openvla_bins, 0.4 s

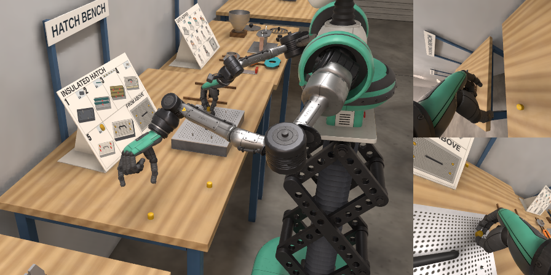R 11 -122 1830, -2 88 48, -70 -35 62, 11, tips 15 34 124, 24 61 126, 6 60 126, -9 40 64, -21 39 57. L -183 114 1227, 3 99 12, 96 -6 29, 44, tips 15 -6 124, 15 -87 126, 6 -44 74, -10 -40 66, -21 -39 59. Base. Camera 831, 1 -88 -48

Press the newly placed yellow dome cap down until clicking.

128 122 124 128 128 128 10 128 128 128 128 128 128 128 128 128 127 129 125 128 129 126 128 128 128 128 128 128 117 128 128 128 128 128 128 128 128 128 128 128 128 128 128 128 128 128 128
